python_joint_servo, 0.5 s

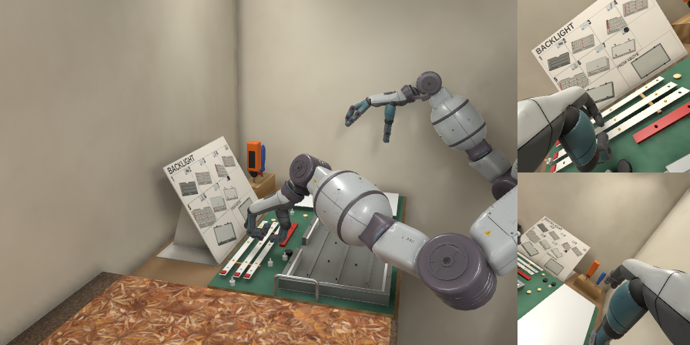R joints 17 31 29 124 46 -82 -6, 586 -482 274, 38 3 -93, 92 8 38, 119, tips 21 -14 152, 30 130 154, 6 130 155. L joints 52 19 -47 87 15 -75 44, 800 42 47, 4 0 -100, -100 0 -4, 5, tips 25 -40 133, 27 -76 135, 9 -54 93. Torso joints 554. Base. Camera 444 1195 599, 30 -91 -28, -95 -31 -1
right.servo_j([0.304, 0.541, 0.504, 2.170, 0.802, -1.430, -0.110])
right.gripper.move(0.119)
right.move_thumb(0.021, -0.014, 0.152)
right.move_index(0.030, 0.130, 0.154)
right.move_middle(0.006, 0.130, 0.155)
left.servo_j([0.913, 0.337, -0.816, 1.520, 0.269, -1.310, 0.767])
left.gripper.move(0.005)
left.move_thumb(0.025, -0.040, 0.133)
left.move_index(0.027, -0.076, 0.135)
left.move_middle(0.009, -0.054, 0.093)
torso.move(0.554)
base.move(0.000, 0.000, 0.000)

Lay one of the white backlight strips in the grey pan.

right.servo_j([0.304, 0.541, 0.505, 2.171, 0.802, -1.430, -0.110])
right.move_thumb(0.021, -0.013, 0.152)
left.servo_j([0.859, 0.335, -0.837, 1.528, 0.150, -1.211, 0.824])
left.gripper.move(0.004)
left.move_thumb(0.024, -0.040, 0.133)
left.move_index(0.027, -0.076, 0.136)
left.move_middle(0.009, -0.054, 0.092)
